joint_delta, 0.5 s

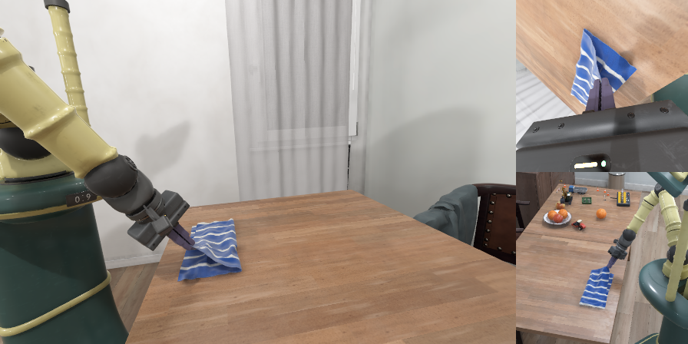R joints 30 58 42 131 29 0 -29, 427 149 81, 4 56 -83, -6 -83 -56, 2. Torso joints 680. Camera 847 -145 339, -57 80 -21, 82 57 -5

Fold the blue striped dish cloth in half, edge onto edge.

R559545525499471506473501
